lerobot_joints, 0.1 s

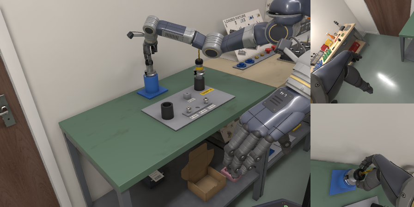R joints 51 75 -36 40 3 -90 60, 521 -670 193, 0 0 -100, -4 -100 0, 42, tips 14 17 124, 24 75 125, 6 74 125, -9 40 61, -21 40 55. L joints 44 70 -28 98 46 -116 13, 504 319 328, 0 0 -100, -100 0 0, 96, tips 15 12 123, 21 -106 124, 4 -106 125, -13 -107 122, -28 -104 102. Torso joints 630. Base. Camera 743 647 660, -15 -86 -48, -97 22 -9
{"right_j1.pos": 50.6, "right_j2.pos": 74.8, "right_j3.pos": -36.1, "right_j4.pos": 40.0, "right_j5.pos": 3.5, "right_j6.pos": -89.8, "right_j7.pos": 59.8, "right_grip.pos": 44, "right_thumb_x.pos": 13.9, "right_thumb_y.pos": 17.2, "right_thumb_z.pos": 124.4, "right_index_x.pos": 24.4, "right_index_y.pos": 74.8, "right_index_z.pos": 125.4, "right_middle_x.pos": 6.2, "right_middle_y.pos": 74.1, "right_middle_z.pos": 124.8, "right_ring_x.pos": -9.4, "right_ring_y.pos": 40.0, "right_ring_z.pos": 60.7, "right_little_x.pos": -21.1, "right_little_y.pos": 39.7, "right_little_z.pos": 55.2, "left_j1.pos": 44.5, "left_j2.pos": 69.7, "left_j3.pos": -27.5, "left_j4.pos": 98.4, "left_j5.pos": 46.3, "left_j6.pos": -115.6, "left_j7.pos": 13.4, "left_grip.pos": 100, "left_thumb_x.pos": 15.0, "left_thumb_y.pos": 12.0, "left_thumb_z.pos": 123.1, "left_index_x.pos": 21.1, "left_index_y.pos": -105.6, "left_index_z.pos": 124.2, "left_middle_x.pos": 4.0, "left_middle_y.pos": -106.2, "left_middle_z.pos": 125.3, "left_ring_x.pos": -12.6, "left_ring_y.pos": -106.9, "left_ring_z.pos": 121.5, "left_little_x.pos": -28.1, "left_little_y.pos": -104.4, "left_little_z.pos": 102.2, "t1.pos": 630.2, "forward.pos": 0.0, "left.pos": 0.0, "turn_left.pos": 0.0}

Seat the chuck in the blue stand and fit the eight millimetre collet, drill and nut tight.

{"right_j1.pos": 57.5, "right_j2.pos": 69.8, "right_j3.pos": -33.9, "right_j4.pos": 50.5, "right_j5.pos": 13.5, "right_j6.pos": -81.9, "right_j7.pos": 34.1, "right_grip.pos": 58, "right_thumb_x.pos": 14.8, "right_thumb_y.pos": 10.4, "right_thumb_z.pos": 123.9, "right_index_x.pos": 24.3, "right_index_y.pos": 81.4, "right_index_z.pos": 125.4, "right_middle_x.pos": 6.2, "right_middle_y.pos": 81.3, "right_middle_z.pos": 124.7, "right_ring_x.pos": -9.4, "right_ring_y.pos": 40.5, "right_ring_z.pos": 63.1, "right_little_x.pos": -21.1, "right_little_y.pos": 39.7, "right_little_z.pos": 57.1, "left_j1.pos": 44.5, "left_j2.pos": 69.7, "left_j3.pos": -27.6, "left_j4.pos": 98.3, "left_j5.pos": 46.2, "left_j6.pos": -115.5, "left_j7.pos": 13.3, "left_grip.pos": 100, "left_thumb_x.pos": 15.0, "left_thumb_y.pos": 12.0, "left_thumb_z.pos": 123.1, "left_index_x.pos": 21.1, "left_index_y.pos": -105.6, "left_index_z.pos": 124.2, "left_middle_x.pos": 4.0, "left_middle_y.pos": -106.2, "left_middle_z.pos": 125.3, "left_ring_x.pos": -12.6, "left_ring_y.pos": -106.9, "left_ring_z.pos": 121.5, "left_little_x.pos": -28.2, "left_little_y.pos": -104.4, "left_little_z.pos": 102.2, "t1.pos": 630.2, "forward.pos": 0.0, "left.pos": 0.1, "turn_left.pos": 0.0}
